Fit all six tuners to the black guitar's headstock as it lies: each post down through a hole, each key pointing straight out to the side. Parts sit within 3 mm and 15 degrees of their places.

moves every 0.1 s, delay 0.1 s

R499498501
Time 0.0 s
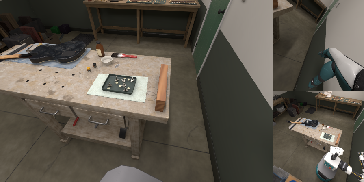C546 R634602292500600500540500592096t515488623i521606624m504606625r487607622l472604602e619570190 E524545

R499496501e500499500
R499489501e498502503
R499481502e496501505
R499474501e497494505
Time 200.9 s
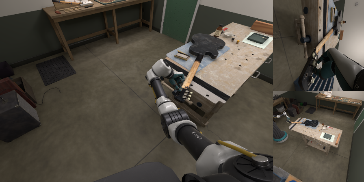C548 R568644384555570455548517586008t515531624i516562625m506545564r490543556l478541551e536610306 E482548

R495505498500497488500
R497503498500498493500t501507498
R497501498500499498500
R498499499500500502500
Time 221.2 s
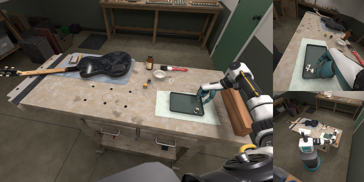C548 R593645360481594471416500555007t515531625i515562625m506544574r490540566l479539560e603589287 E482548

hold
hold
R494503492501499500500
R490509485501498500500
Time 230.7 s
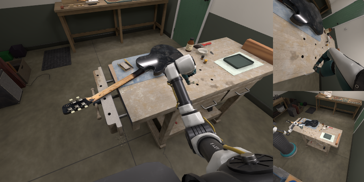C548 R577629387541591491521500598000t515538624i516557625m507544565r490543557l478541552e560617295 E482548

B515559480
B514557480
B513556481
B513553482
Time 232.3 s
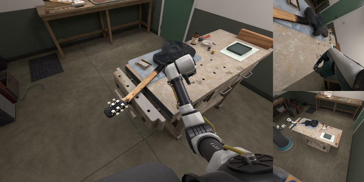C548 R577629387542591491521500598000t514537624i516557625m507544565r490543557l478541552e560617295 E482548

B503513496
B502509497
Rt501507498 B501506498
hold
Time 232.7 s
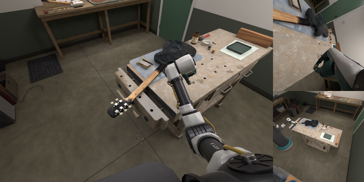C548 R577629387542591491521500598000t514537624i516557625m507544565r490543557l478541552e560616295 E482548

hold
hold
hold
hold
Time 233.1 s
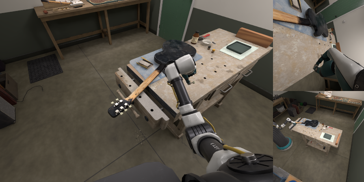C548 R577629387541591491521500598000t515537624i516557625m507544565r490543557l478541552e559617295 E482548

hold
R495505497499500492500
R492515496497500484500
R484534494495500477500
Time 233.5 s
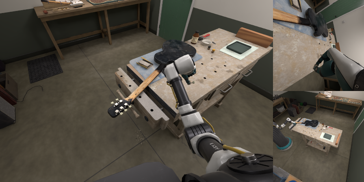C548 R576630386548587490521500598000t515537624i516557625m507544565r490543557l478541552e554619294 E482548

R479549492495499474500
R479554492495499476500
R485546493496499481500
R491534495498499487500
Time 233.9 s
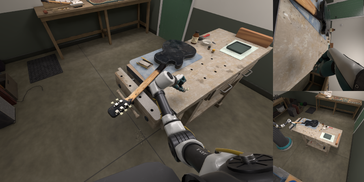C548 R570649384573566485521500598000t515537624i516557625m507544564r490543557l478541552e540623289 E482548

R495525496499499492500
R498517497
R499511498t501505499i501495499
R500505499t500502500i500498500
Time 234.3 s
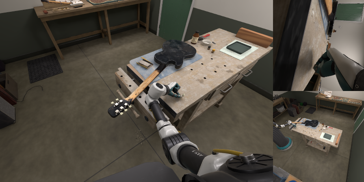C548 R569658383580558484520500598000t515537624i516557625m507544564r490543557l478541552e538623288 E482548

Rt500499500i500501500
Rt500497500i500503500
Rt500495499i499505499
Rt500493500i499506500m500499504r500500502l500498502
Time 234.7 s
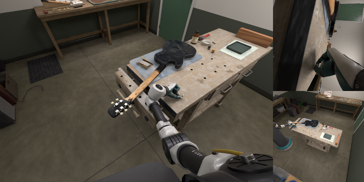C548 R569660383579559484520500598001t515536625i516558626m507544564r490543557l478541552e538623288 E482548

Rt500495500i499504500m500500504r500497504l501498503
Rm500500503r500497504l501498503
R499497498t500495500i500505500m500500502r500498504l500500505
R500492498500500502500t500494500i500506500m500500502r500499503l500500504
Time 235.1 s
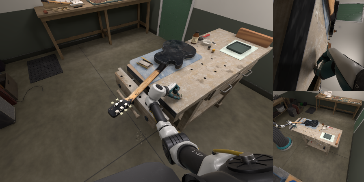C548 R569660383579559484520500598009t515529624i515564625m507544568r490540561l479539555e538623288 E482548

R501486498501500505500m500500502r500500502
R504483499503500512500m500500502r500500502
R506484498504500520500i500501500m500500502l500500501
R509484498505500526500m500500502r500500502
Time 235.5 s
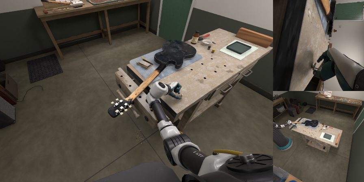C548 R570656383572568486520500598018t514524624i515570625m507543571r490539564l479539559e543624287 E482548

R510486497505500528500m499500502r500501501
R510487497506500530500m499500502r500501501
R511490496506500531500m500500502
R512492496506500531500
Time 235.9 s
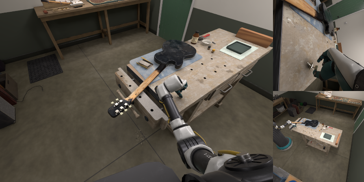C548 R572652382544589492519500598018t514524624i515570625m506543573r490540566l478539560e555624285 E482548

R513494496506500531500
R513496496506500530500
R513498496506500531500
R512500496506500531500
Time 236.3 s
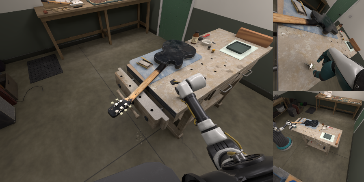C548 R576651381498600501519500598018t515524624i515571625m507543574r490540566l478539560e587613276 E482548

R512502497506500531500
R511504497505501530500
R511505498505501528500
R510505499505501525500
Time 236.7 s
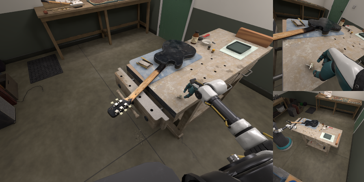C548 R579652380457590507519501598018t515524624i515571625m507543574r490540566l478539560e603600272 E482548

R508505499505501523500
R506505499504501520500
R504504499504501518500
R501502499503501514500
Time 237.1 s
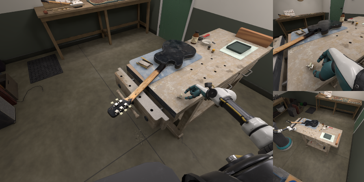C548 R581654380434574512519501598018t515524624i515571625m507543574r490540566l478539560e605596272 E482548

R499500499502500508500
hold
hold
hold
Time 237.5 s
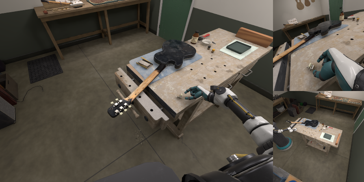C548 R581655380425564515519500598018t515524624i515571625m507543574r490540566l478539560e605596274 E482548

hold
hold
R498499500
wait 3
R495503501500498500500
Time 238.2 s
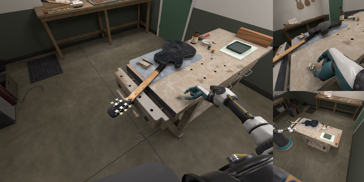C548 R581655380425564515519500598018t515524624i515571625m507543574r490540566l478539560e605596274 E482548

R491508503500497500500
R487510503
R486508502500499499500
R489506501
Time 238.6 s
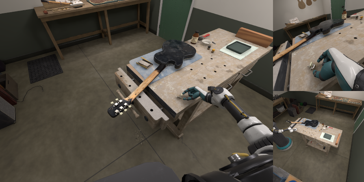C548 R577659381424564513516500599018t515524624i515571625m507543574r490540566l478539560e600601276 E482548

R492504501
R495502500
R497500499
R498499499
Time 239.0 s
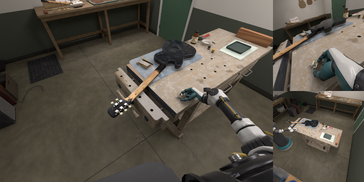C548 R575661382425565513516500599018t515524624i515571625m507543574r490540566l478539560e598603276 E482548

hold
Rt501505500i500495500
hold
Rt500505500i500495500
Rt500504500i500495500
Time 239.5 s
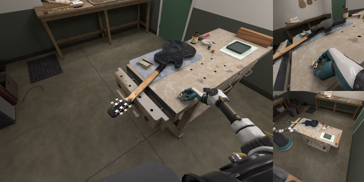C548 R575661382425565513516500599012t515528624i515566626m507543574r490540566l478539560e598603276 E482548

Rt500504500i500495500
Rt500504500i500494500
Rt500503499i500495499
Rt501509497i502490496m500500498r500500498l500500498
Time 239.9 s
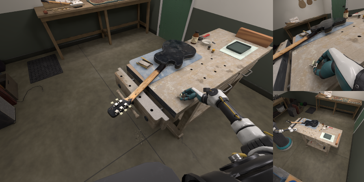C548 R575661382425565513516500599008t515530625i515563626m507543574r490540566l478539560e598603276 E482548

Rt501515495i502485494m500500497r500500497l501500497
Rt501512496i502489496m500500497r500500497
Rt501513497m500500497r500500497l501501497
Rm500500497r500500497
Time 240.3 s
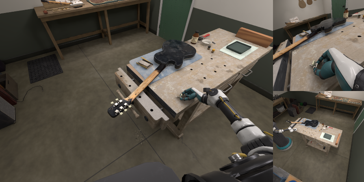C548 R575661382425565513516500599007t515531624i515562625m507544571r490540563l479539557e598603276 E482548

Rm500500497r500500497l500500498
Rm500500497r500500497l500500498
Rt501509497i501491497m500500497l500500498
Rt501507498i501493498m500500497r500501497l500501498
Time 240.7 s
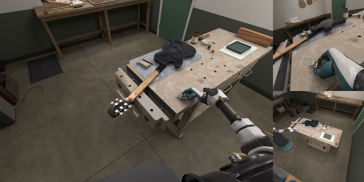C548 R575661382425565513516500599007t515531624i516562625m507544567r490540559l479540553e598603276 E482548

R499492499m500500497
R501482499m500501498l500501499
R505469498t500508498r499502499l500501499
R510459495499498498500
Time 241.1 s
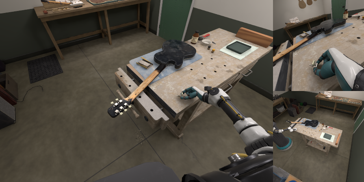C548 R576655381425565513516500599008t515531624i516562625m507544564r490541557l479541552e602599274 E482548

R515457494497496494500t501509498i501492498
R517462493495492488500t501510497i501490497m500500499
R521468493493490482500t501512497i501488497
R527469492491489477500t501514496i502486496
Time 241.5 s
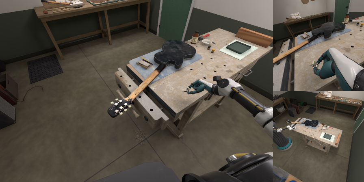C548 R584640379435576502507504600007t515531624i515562625m507545563r490543557l478542551e612582275 E482548

R533469490489491474500t502515495i503484495r500501499
R537472489488494473500t502517495i503483494
R539476488488496473500
R540480489488499473500
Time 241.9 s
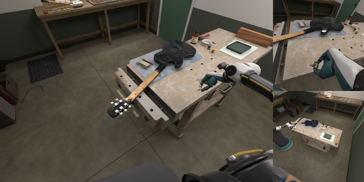C548 R600630374468593483502519598007t515532624i516562625m507545563r490543556l478542551e616568278 E482548

R539485489488502473500
R537490488488505473500
R534493487488507473500
R532494488489510472500
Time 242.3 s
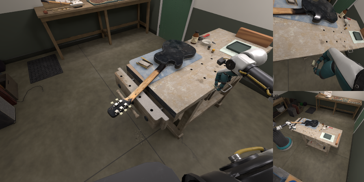C548 R616626370498595469514530594007t515532624i516562625m507545563r490543556l478542551e614572280 E482548

R527495490490512473500
R522498492491514474500
R515500494493514476500
R509501496494514478500
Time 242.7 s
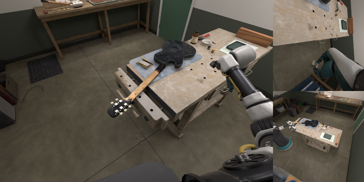C548 R629624365527584454546531583006t515532624i516562625m507545563r490543556l478542551e599592289 E482548

R505500497495513481500
R501501498496511485500
R498500499498507489500
hold
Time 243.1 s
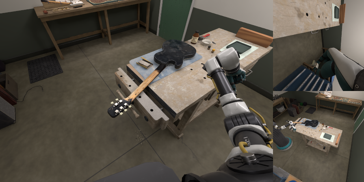C548 R632624364536575445564523573006t515532624i516562625m507545563r490543556l478542551e587599296 E482548

R498500499500501498500t502514495i502486495
R499499499t501508497i501491497
Rt501507498i501493498
hold
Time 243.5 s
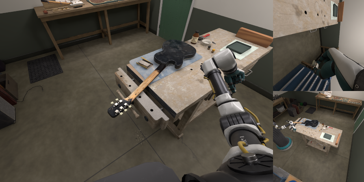C548 R632624365537574444566522572007t515531624i515562625m507545563r490543556l478542551e586600297 E482548

B501504500
B502510501
B503516501
B505523501
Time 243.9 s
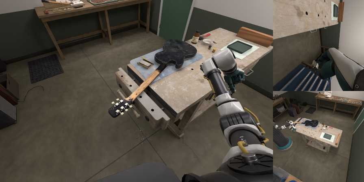C548 R631625364537575444565522572007t515531624i515562625m507545563r490543556l478542551e585600296 E482548

B507530502
B508537503
B509542503
B510547503
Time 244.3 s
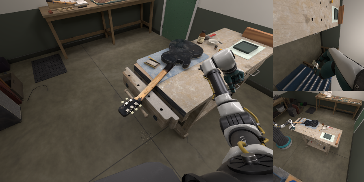C548 R631624364537574444565522572007t515531624i515562625m507545563r490543556l478542551e585600296 E482548

B511552504
B512557504
B513561504
B514564504
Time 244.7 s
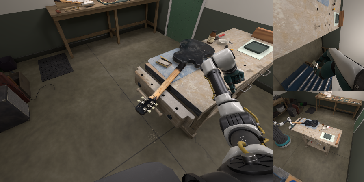C548 R631624364537574444565522572007t515531624i515562625m507545563r490543556l478542551e585600297 E482548

B515566505
B515567505
B515569505
B514569505
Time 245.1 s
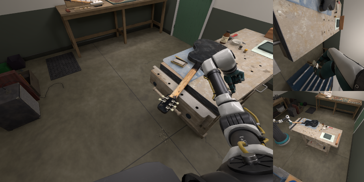C548 R632624365537574444566522572007t515531624i515562625m507545563r490543556l478542551e586600297 E482548

B515570505
B515569504
B514566504
B514564505
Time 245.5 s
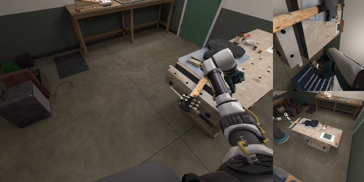C548 R632624365537574444566521572007t515531624i515562625m507545563r490543556l478542551e587600297 E482548

B513561505
B512558504
B511553503
B511549503
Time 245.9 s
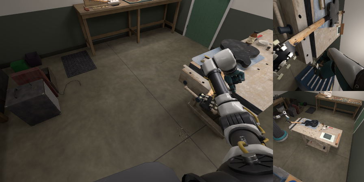C548 R632624365537574444565522572007t515531624i515562625m507545563r490543556l478542551e587600297 E482548

B510544503
B508538503
B507532502
B505525502
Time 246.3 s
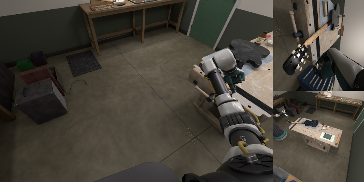C548 R633624365537574444566521572007t515531624i515562625m507545563r490543556l478542551e589600297 E482548

B504519501
B503512501
hold
hold
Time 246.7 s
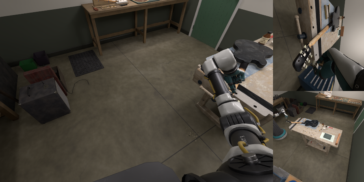C548 R633624365537574444566521572007t515531624i515562625m507545563r490543556l478542551e588600297 E482548

hold
hold
hold
hold
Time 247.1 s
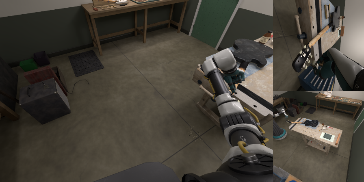C548 R632625365537574444565522572007t515531624i515562625m507545563r490543556l478542551e586600297 E482548

hold
hold
hold
R496511499501498501500
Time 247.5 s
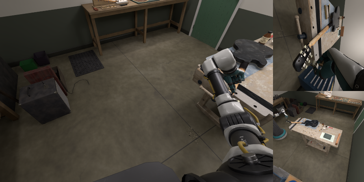C548 R632624365537574444565522572007t515531624i515562625m507545563r490543556l478542551e586600297 E482548

R492522500501496501500
R491526499
R493522499501498501500
R495517498
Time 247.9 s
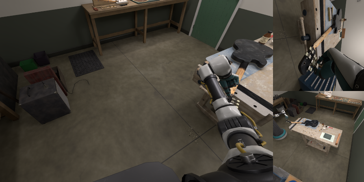C548 R629633365538575446563522575007t515531624i515562625m507545563r490543556l478542551e585603295 E482548

R497513497
R498506498
hold
hold
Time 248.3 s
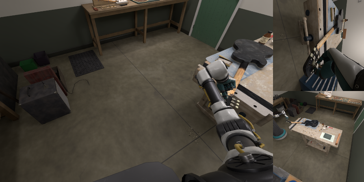C548 R628638365538576447562522576007t515531624i515562625m507545563r490543556l478542551e584605293 E482548

R499498499
hold
R500499498
R501501497500500499500
R502502496501500499500
R502502496
R502502497
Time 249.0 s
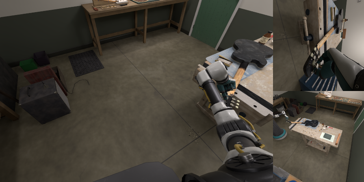C548 R629640364539576447562521576007t515531624i515562625m507545563r490543556l478542551e585605291 E482548

R501503498499500498500
R499503498499499495500
R495503499498498489500
R493504499496497485500
